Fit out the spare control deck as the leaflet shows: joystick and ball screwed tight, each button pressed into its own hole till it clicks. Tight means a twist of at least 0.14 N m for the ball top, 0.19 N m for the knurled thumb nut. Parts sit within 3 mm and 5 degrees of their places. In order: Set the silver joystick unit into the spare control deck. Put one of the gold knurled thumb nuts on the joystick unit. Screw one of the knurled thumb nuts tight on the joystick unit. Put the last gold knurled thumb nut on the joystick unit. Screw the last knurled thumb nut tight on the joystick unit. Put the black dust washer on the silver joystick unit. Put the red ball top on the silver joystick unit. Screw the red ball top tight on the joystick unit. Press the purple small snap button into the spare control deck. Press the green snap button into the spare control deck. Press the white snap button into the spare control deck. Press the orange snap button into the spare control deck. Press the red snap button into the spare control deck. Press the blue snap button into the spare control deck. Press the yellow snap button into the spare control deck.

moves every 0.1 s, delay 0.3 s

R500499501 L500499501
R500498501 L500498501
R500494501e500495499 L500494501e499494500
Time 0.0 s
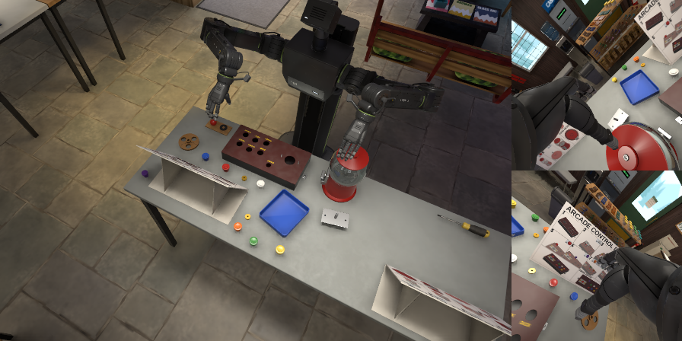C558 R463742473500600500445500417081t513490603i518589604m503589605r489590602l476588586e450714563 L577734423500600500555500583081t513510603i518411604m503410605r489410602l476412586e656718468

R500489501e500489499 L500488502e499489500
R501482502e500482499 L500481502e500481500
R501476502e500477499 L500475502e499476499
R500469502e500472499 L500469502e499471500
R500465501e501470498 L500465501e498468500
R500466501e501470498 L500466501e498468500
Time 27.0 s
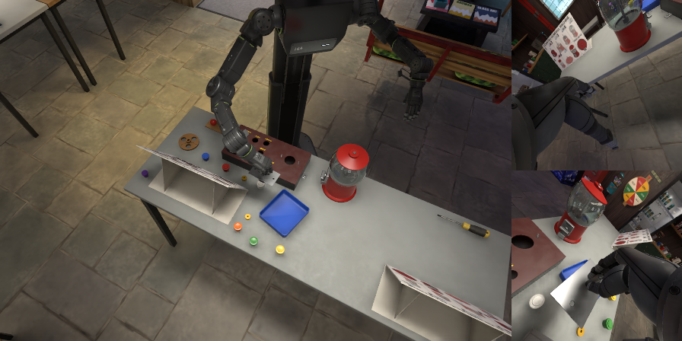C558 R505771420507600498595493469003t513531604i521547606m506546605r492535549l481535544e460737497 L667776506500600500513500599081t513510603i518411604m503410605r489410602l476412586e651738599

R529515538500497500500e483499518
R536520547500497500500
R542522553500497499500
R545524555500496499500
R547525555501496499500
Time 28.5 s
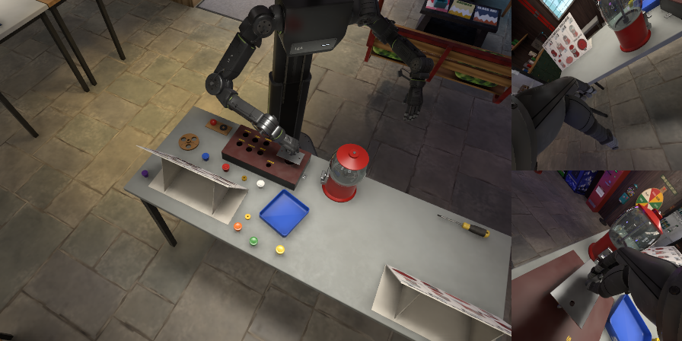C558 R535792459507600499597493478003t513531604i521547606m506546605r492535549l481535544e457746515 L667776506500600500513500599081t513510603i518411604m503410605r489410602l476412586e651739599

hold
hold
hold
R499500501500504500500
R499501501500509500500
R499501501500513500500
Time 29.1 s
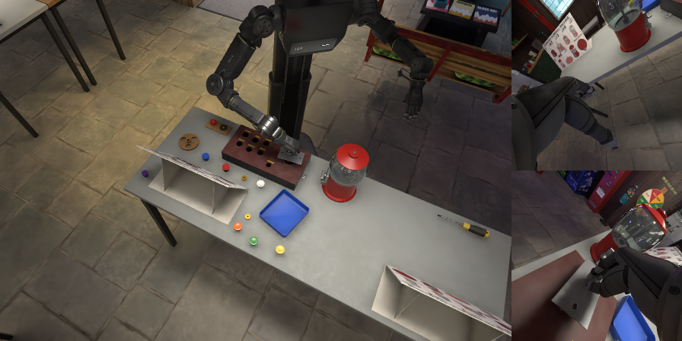C558 R536794460507600499597493478003t512531605i521546606m506547605r492535549l481535544e457747515 L667776506500600500513500599081t513510603i518411604m503410605r489410602l476412586e651739599

R499502501500514500500
R499503500
R499506501
R499508500
R499509501499501500500
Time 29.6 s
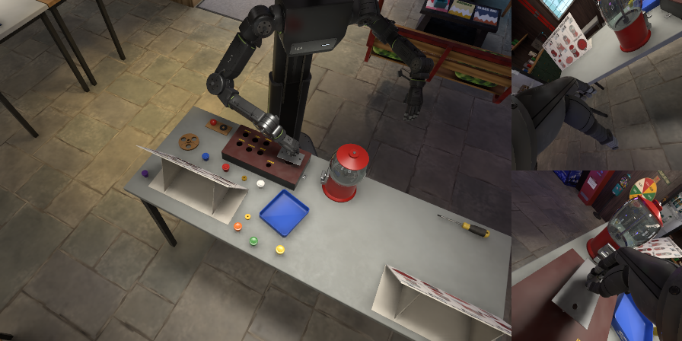C558 R536795460507600498594493466003t512531605i521546606m506547605r492535549l481535544e457748518 L667776506500600500513500599081t513510603i518411604m503410605r489410602l476412586e651739599

R499507501t503508497i498494497m499497499
R500505501
hold
hold
R499500501
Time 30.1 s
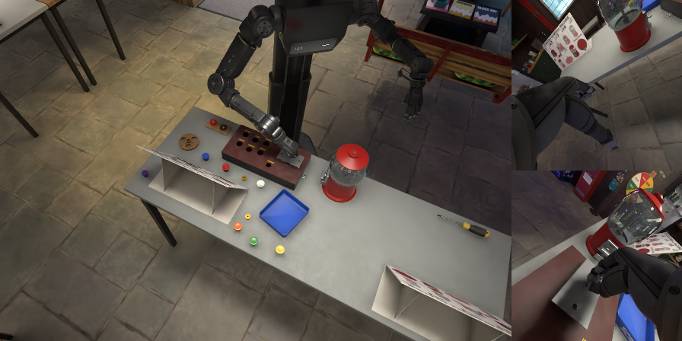C558 R536798460507600497593493463003t512531605i521546606m505546605r492535549l481535544e458749519 L667776506500600500513500599081t513510603i518411604m503410605r489410602l476412586e651739599

hold
hold
hold
hold
R499499501
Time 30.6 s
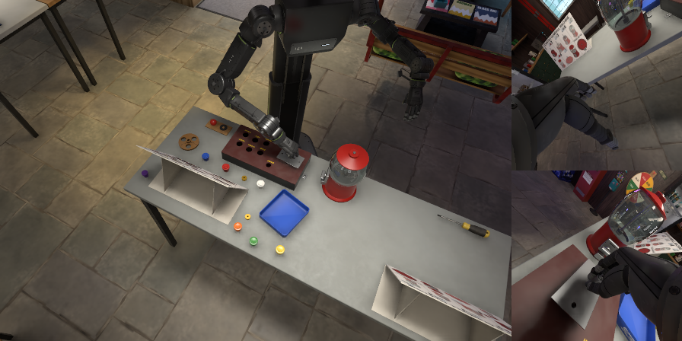C558 R536799460507600497593493463003t513531604i521546606m505546605r492535549l481535544e458749519 L667776506500600500513500599081t513510603i518411604m503410605r489410602l476412586e651739599

hold
hold
R498499501500497500500
R497499500500494500500
R497500500500494500500
R498501500
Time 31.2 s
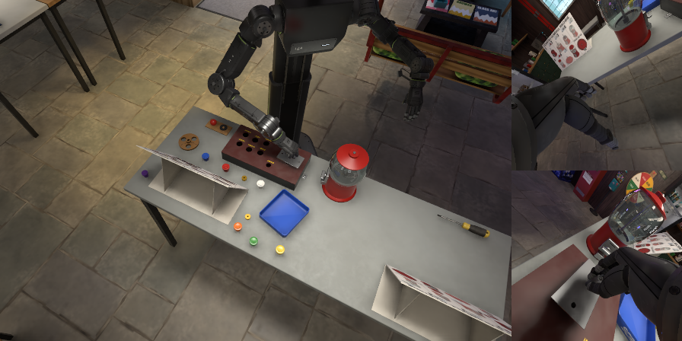C558 R536799460507600497593493463003t513531604i521546606m505546605r492535549l481535544e458749520 L667776506500600500513500599081t513510603i518411604m503410605r489410602l476412586e651739599

R499502501
R500503502500499500500
R500504502
R500504501t501508498
R499503501
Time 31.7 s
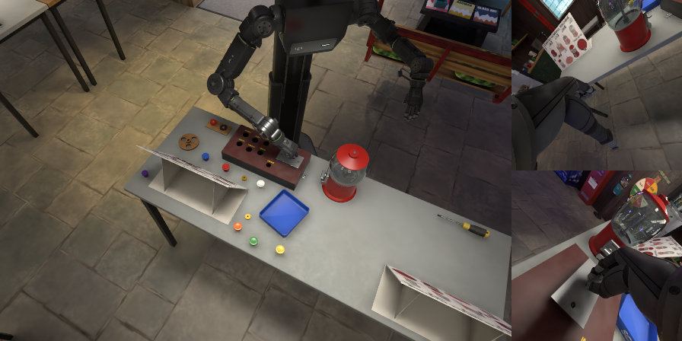C558 R535799459507600498595493468003t513531604i521546606m505546605r492535549l481535544e458749518 L667776506500600500513500599081t513510603i518411604m503410605r489410602l476412586e651739599

hold
hold
hold
R499501501
R499503501
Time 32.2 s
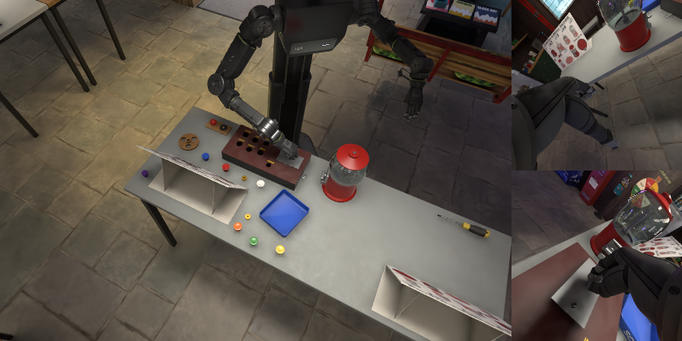C558 R535801460507600498595493469003t513531605i521546606m505546605r492535549l481535544e458749518 L667776506500600500513500599081t513510603i518411604m503410605r489410602l476412586e651739599

R500505501
R500505501
R499505501
hold
R499502501
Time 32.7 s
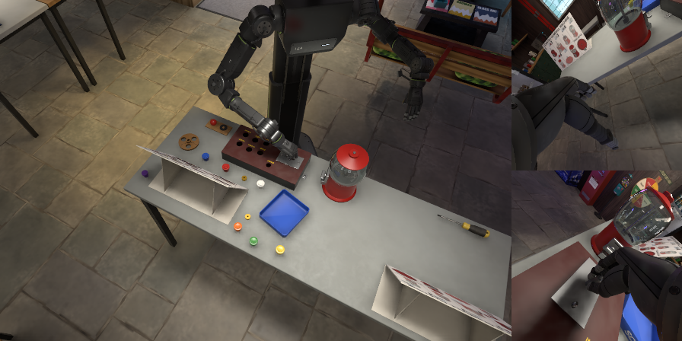C558 R535802460507600498595493469003t513531605i521546606m505546605r492535549l481535544e458749518 L667776506500600500513500599081t513510603i518411604m503410605r489410602l476412586e651739599

hold
hold
Rt500506498i498495498 L491500499500501500500
R499499501t500502500i499498500m500499500 L481502497500503500500t500498501i500502501m500503500r500503500l500502501
R499494501t500499500i500501500m500501500 L466503494500505500500t500495502i500503501m500502500
R498487501t500499500i500501500m500502500 L454504491500507500500t500498501i500502501m500502500r500502500
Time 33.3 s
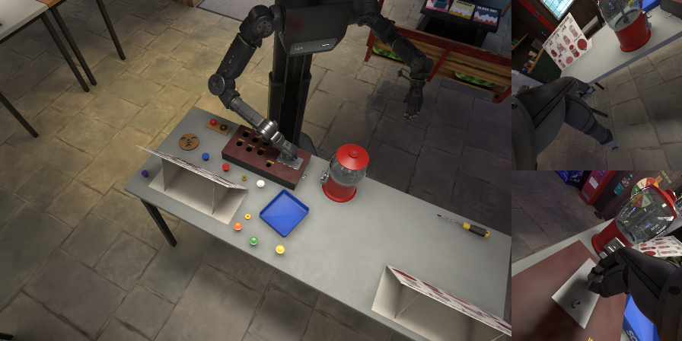C558 R535803460507600498595493469003t513531605i521546606m505546605r492535549l481535544e459749519 L667776506500600500513500599081t513510603i518411604m503410605r489410602l476412586e651739599

R499478500t500498500i500502500m500502500 L444505488500509500500t500496501i500504501m500504500r500504500l500502501
R498470500t500501500i500499500m500499500 L437506486499511500500t500492502i500505501m500503500r500506500l500504502
R496466500500502500500t500498500i500501500m500502500 L433507485499512500500t500498500i500501500r500502500l500499500
R491465500501505501500i500502499r500500501l500500501 L431507484499512501500t500497500i500502499m500505500r500505500l500502501e490520479
R479468499501508501500t500493500i500508499m500508500r500499503l500499503 L431507484500512501500i500504498r500505500l501506503e487522476
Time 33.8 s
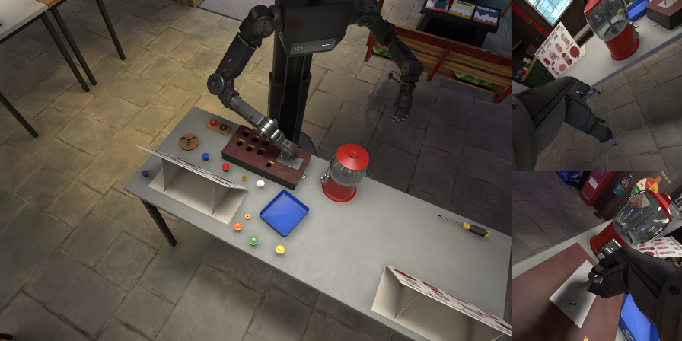C558 R535799460507600498595493469007t512529605i521549606m505548606r492535549l481535544e458749518 L653778503500600501521499598078t513506605i518417606m503415605r490415602l476415587e650741598

R466471499501511502500t501499500i500502500m500501500r500499504 L432508485500512501500t500496499m500507500r500507500e484524474
R452479498501513502500t501495500i499505500m501505500r500500503l501498503 L432507484499512500500t500491499i500503498m500505500r500505500l500507503e484523471
R443487498502514503500t500498500i499501500m501501500r500500503l501499502 L432506484499512500500t500491499m500505500r500505500e491518467
R438494498502514503500t500493500i500507500m500507500r500499502l501499502 L432505483499512501500t500496500i500504500m500505500r500505500l500504501e490518463
R438498498502514503500t500489500i500511500m500511500r500499502 L432505482500512501500t500498500m500505500l500503500e492515459
